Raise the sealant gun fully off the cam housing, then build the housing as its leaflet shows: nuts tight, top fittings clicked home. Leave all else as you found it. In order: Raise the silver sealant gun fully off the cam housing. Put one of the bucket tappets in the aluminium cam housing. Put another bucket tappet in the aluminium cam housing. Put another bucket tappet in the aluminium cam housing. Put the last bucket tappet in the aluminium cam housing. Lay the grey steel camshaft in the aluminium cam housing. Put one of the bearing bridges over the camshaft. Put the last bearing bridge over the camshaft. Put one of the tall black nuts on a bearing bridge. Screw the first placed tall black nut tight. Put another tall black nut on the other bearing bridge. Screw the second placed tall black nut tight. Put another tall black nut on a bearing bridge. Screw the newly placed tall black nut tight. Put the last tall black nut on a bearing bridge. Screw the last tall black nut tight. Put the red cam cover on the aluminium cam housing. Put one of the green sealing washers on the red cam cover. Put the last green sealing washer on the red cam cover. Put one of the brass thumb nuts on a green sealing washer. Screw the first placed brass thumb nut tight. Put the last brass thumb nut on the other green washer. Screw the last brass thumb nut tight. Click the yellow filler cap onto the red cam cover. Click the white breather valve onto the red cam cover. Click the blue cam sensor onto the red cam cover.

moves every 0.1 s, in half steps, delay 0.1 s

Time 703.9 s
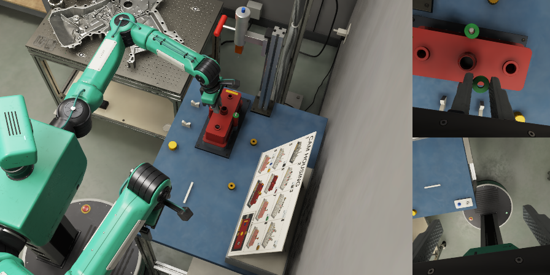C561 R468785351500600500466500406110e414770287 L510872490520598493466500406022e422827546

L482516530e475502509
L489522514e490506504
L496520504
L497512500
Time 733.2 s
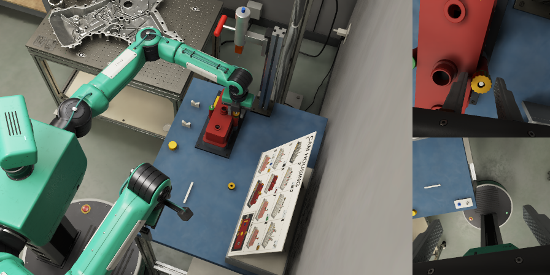C561 R468785351500600500466500406110e414769287 L528883489500600500598499482036e446833533

L499496501501390499500
L497498500500398500500
L496498499500434500500
hold
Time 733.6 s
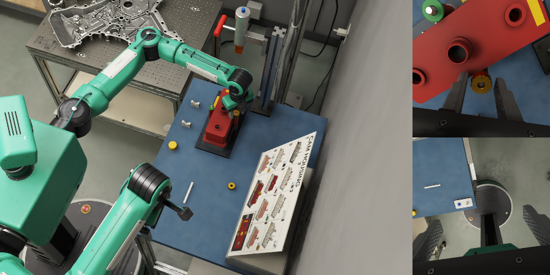C561 R468785351500600500466500406110e414769287 L528883489500600500585500553036e446833533

hold
L499496499
L499496499500508500464
L499496499500544500500
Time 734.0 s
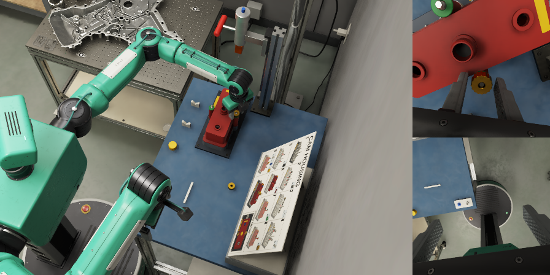C561 R468785351500600500466500406110e414769287 L528883489500600500582500557036e446833533

L497496497500582500500
L497496497500604500500
L497496497500608500500e506496497
L497496497500608500500
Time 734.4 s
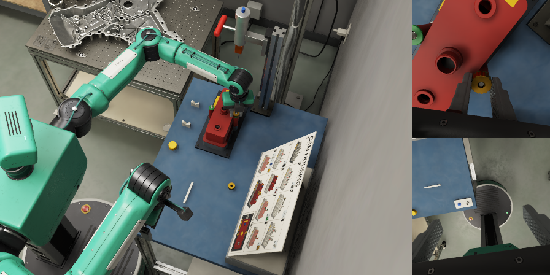C561 R468785351500600500466500406110e414769287 L528883489500600500600500501025e446833533

L497496497500608500500
L497496497500610500500
L497496497500608500500
L499496499500608500500
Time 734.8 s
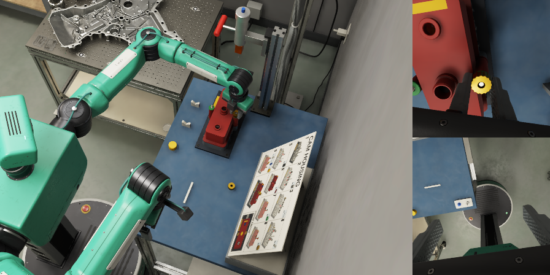C561 R468785351500600500466500406110e414770287 L528883489500600500572500430025e446833533

L499496499500608500500
L499496499500608500500e506496497
L500496497500610500500
L500496497500608500500
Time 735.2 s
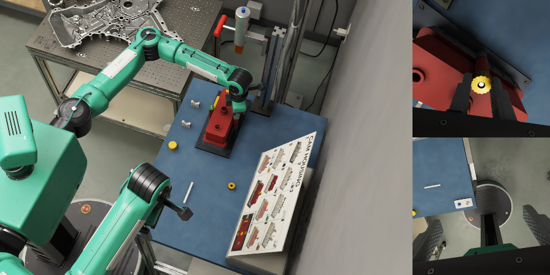C561 R468785351500600500466500406110e414770287 L528883489500600500501500400025e446833533

L500496497500608500500
L499496496500608500500
L499498496500610500500
L499498496499608501500
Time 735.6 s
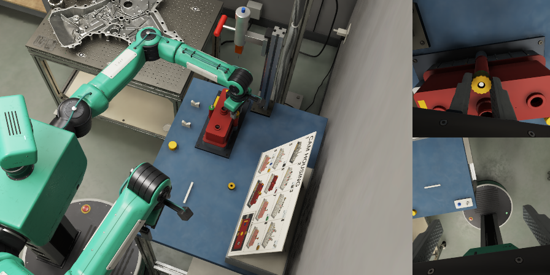C561 R468785351500600500466500406110e414770287 L528883489500600500430500428025e446833533

L499498496499608501500e507496496
L499498496500608500500
L499498496500610500500
L499498496500608500500
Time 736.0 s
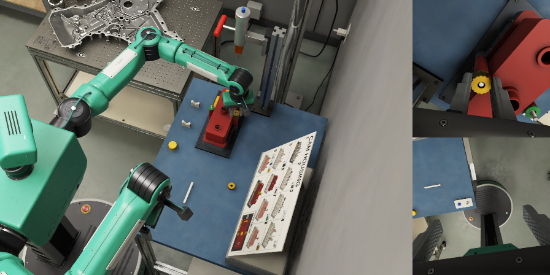C561 R468785351500600500466500406110e414769287 L528883489500600500400500499025e446832533

L499498496500608500500
L499498496500608500500
L497498494500608500500
L499498496500608500500e506496497
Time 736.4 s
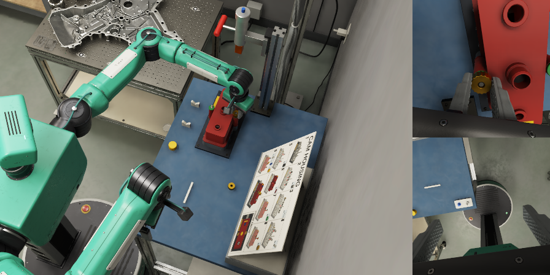C561 R468785351500600500466500406110e414769287 L529883489500600500428500570025e446833533

L497498497500608500500
L497498497500608500500
L497498497500602500500
L497498497500566500500
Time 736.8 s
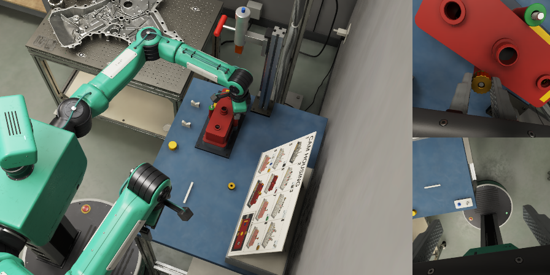C561 R468785351500600500466500406110e414769287 L529883489500600500498500600025e446832533

L497498497500518500515
L497498497500462500511
L497496497500416500500
L497496500500394500500
